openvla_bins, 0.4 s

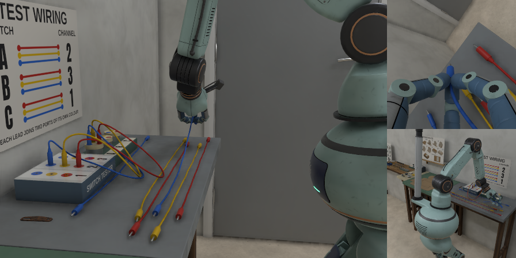R 2 -34 1205, 6 45 89, -3 89 -45, 1, tips 0 -10 146, 7 4 146, -6 4 147. Base. Camera 308, 0 -98 -22

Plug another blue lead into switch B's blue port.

94 65 92 61 97 114 5 128 128 128 128 128 128 128 128 128 128 128 128
